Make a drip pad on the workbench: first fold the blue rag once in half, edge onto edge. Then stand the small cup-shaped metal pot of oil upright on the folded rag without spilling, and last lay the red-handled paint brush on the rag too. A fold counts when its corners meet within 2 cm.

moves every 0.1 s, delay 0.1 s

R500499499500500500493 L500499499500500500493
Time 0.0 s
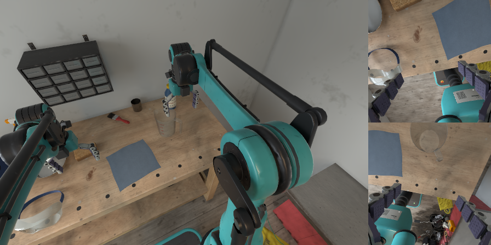C548 R498629382500600500591500542116e530557280 L402647326500600500591500542116e449556235

R496503498500496500500 L501502500500503500500
R490511496500489500480 L503507503500509500481
R482521494500480500500 L506515507500516500500
R475530492500472500484 L508522510500522500469
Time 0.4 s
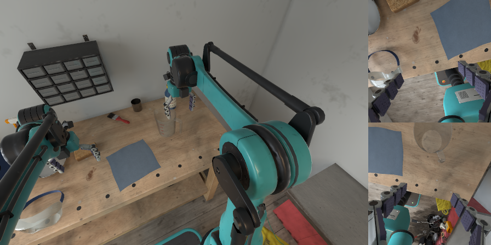C548 R496632382500600500587500549096e529557280 L403649327500600500593500536116e448556235

R470536491500467500500 L509526512500526500500
R468538490500466500485 L510527513500528500463
R469538490500466501500 L510528513500529500500
R469538490500466501486 L510528512500529500487
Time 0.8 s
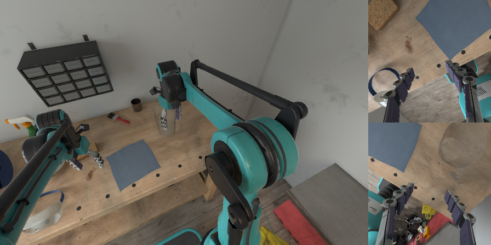C548 R486645379501600500562499579071e527558282 L406658332500600500600500505073e447557241

R470539490500465501500 L509528512500529500500
R469539491500465500486 L509528512501529500484
R469539491500466500500 L509528512501529499500
R468539492500466500494 L510528512501529499494
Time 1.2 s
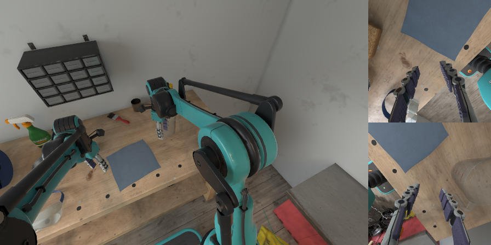C548 R475659376500600500523500597047e522560287 L409669336500600500595500470047e444559248

R468538492500466501500 L510527513500529500500
R467538493500465501500 L510527513500529500500
R468538493500465501500 L510528513500528500500
R469539494500465500500 L509528512500528500500
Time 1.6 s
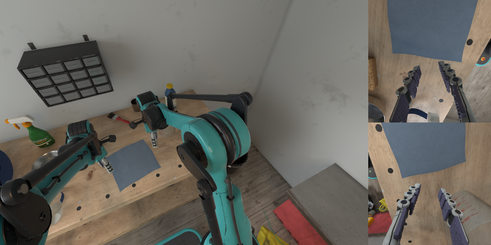C548 R463674373500600500481500598043e515564293 L413679341500600500579500438043e443562256

R476538495500469500500 L507527509500524500500
R483537496500474500500 L505525505500518500500
R491533497500482500500 L503523502500511500500
R497528498 L502520500
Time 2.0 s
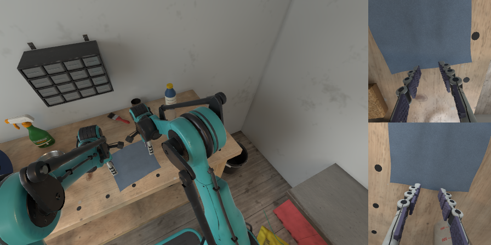C548 R455688372500600500448500585043e507569300 L415689344500600500559500419043e441566264

R500519499 L501515499
hold
hold
hold
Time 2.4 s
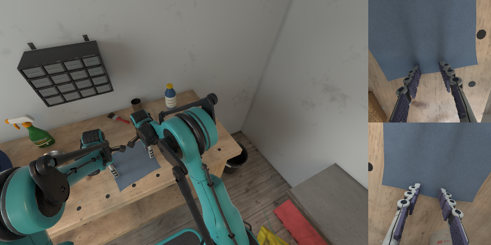C548 R454694372500600500443500582043e504573304 L415694344500600500557500418043e440569268

R501500499500500500489 L500500499500500500489
R502501497 L501501497
R503501495500500500490 L503501495500500500490
R504501494500500500490 L504501494
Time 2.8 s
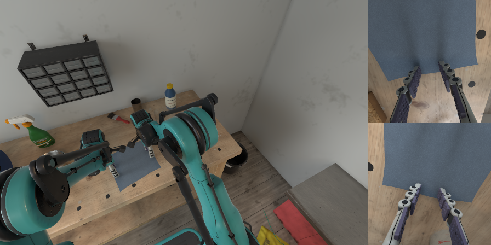C548 R455694371500600500443500582034e504573304 L415694344500600500557500418037e440569269

R505502494500500500490 L505502494500500500490
R505502493499500500490 L505502493500500500490
R506502492499501500490 L505502492500500500490
R505503493499501500490 L505503492
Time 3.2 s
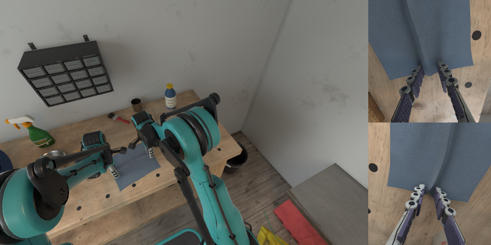C548 R456694370500600500443500582023e505572303 L417694342499600501557501418030e441568267

R505503493500500500490 L505503493499500499490
R504503495500500500490 L503503495499500499490
R502502497500500499493 L502503497499500499490
R501502498499500499493 L501503498499499500490
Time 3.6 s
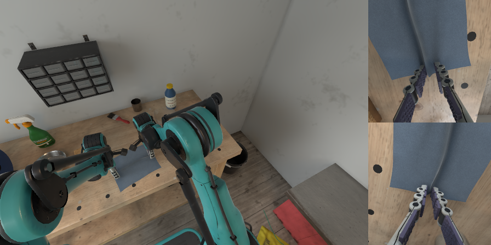C548 R457694368499600501443499582013e506571302 L418694341500600501556501417017e441567266

R501502499499500499494 L501502499499499500493
R501501500499501500495 L501502499499500500493
L500502499500500500495
hold
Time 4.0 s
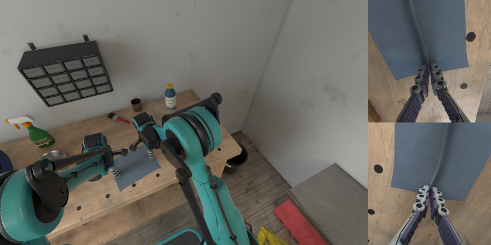C548 R457695368500600500443500582003e505571302 L418695340500600500557500418005e441567267

R501501499500500500500
hold
hold
hold
R502487497 L502487497
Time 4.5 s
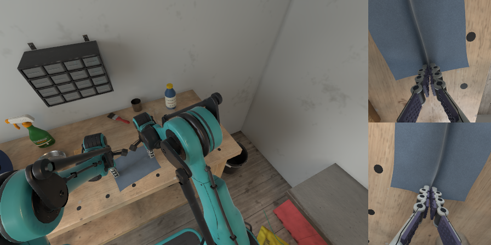C548 R457695368500600500443500582002e506571302 L418695340500600500557500418002e441567266

R504472494 L504472494
R507454491 L506455490
R509444488 L508444487
R509440488500500500500 L508440487499500499500
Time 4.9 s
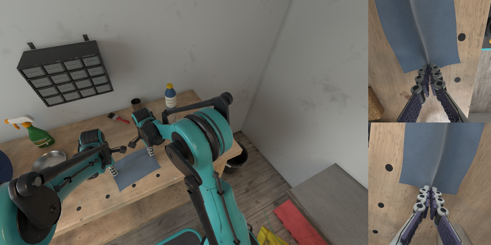C548 R459685365500600499443500582002e509567296 L420685338500600500557500418002e444564260

R506444491498500498500 L506444490498500498500
R500468500493500495500 L500468499493500495500
R493495511488500491500 L493495510488500492500
R485516523485500490500 L484516522485500490500
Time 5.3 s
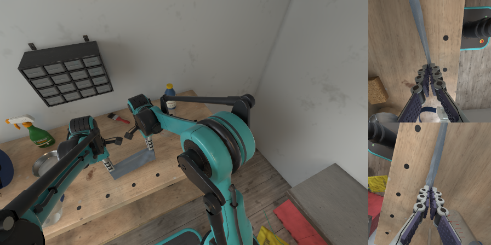C548 R460669364503600495443506582002e514562290 L420669337503600496557495418002e446559250

R480523530486500490500 L479523530485500490500
R478522532488500492500 L478522532488500491500
R478519530490500493500 L478519530490500493500
R479518529492500495500 L479518529493500495500
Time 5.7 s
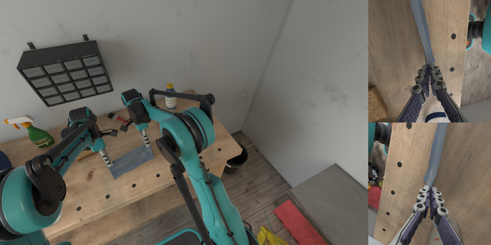C548 R455676372514597480445524580002e503574305 L415676344514597480555475420002e439569267

R480519528495500496500 L479518528494500497500
R482520527497500498500 L481519527497500498500
R483519525499500499500 L483519524
R485518522 L485518522500500500500
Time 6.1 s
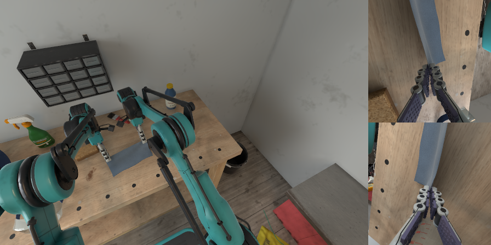C548 R446684383519594472446534577002e494591317 L407684356519594472553466423002e432582282

R487516519 L487516519
R492511512 L491510512
hold
hold
